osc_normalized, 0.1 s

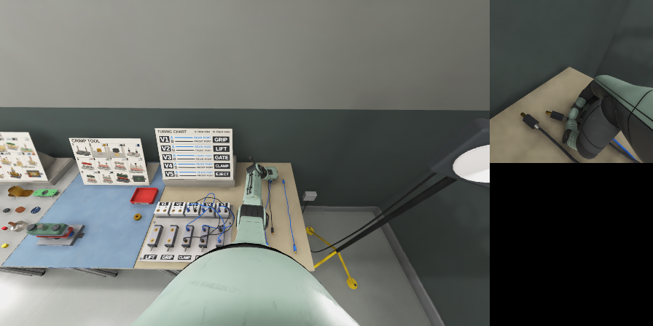R 788 -147 -1, 36 8 -93, 22 -97 0, 0, tips 22 45 129, 25 63 131, 8 53 90, -13 48 79. Base. Head 0 49. Camera 107 0 903, 66 0 -75, 0 -100 0

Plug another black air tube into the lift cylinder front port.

[0.000, 0.000, 0.000, 0.000, 0.000, 0.000, 0.99, 0.000, -0.010, -0.011, 0.000, 0.000, 0.000, 0.000, 0.000, 0.000, 0.000, 0.000, 0.000, 0.000, 0.000, 0.000, 0.000, 0.000]
